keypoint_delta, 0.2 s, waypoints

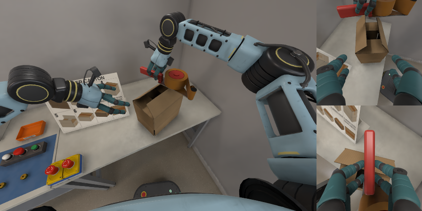R -17 306 459, -30 94 17, 50 1 86, 15, tips 19 -15 129, 19 16 131, -19 15 130, -19 -16 130. L -165 310 289, 54 71 46, 65 -1 -76, 98, tips 18 58 131, 19 -57 131, -19 -57 131, -19 58 131. Base. Head -6 50. Camera 1485, 0 77 64, 100 0 0

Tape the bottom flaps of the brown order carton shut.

R496498499511501511497500486t500528484i500456466m500457467r500543468 L498500498496500505502500498t500500501i500500500m500500500r500500500 B500500501 E500500
